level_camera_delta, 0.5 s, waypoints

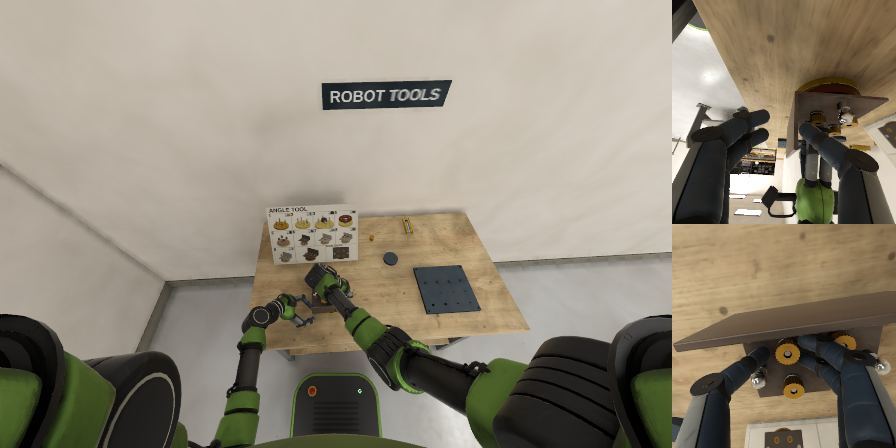R 10 946 341, 0 100 0, -100 0 -3, 30, tips 0 -24 145, 12 23 147, -12 23 147. L -103 910 273, 67 74 4, -5 0 100, 32, tips 0 25 145, 12 -24 147, -12 -24 147. Base. Head 0 52. Camera 1014, 0 78 62, 100 0 0

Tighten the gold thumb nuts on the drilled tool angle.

R499500499500500500481t500512496i500489497m500488497 L500500501499501501499t500499500i500500500m500500500 B500500500 E500500
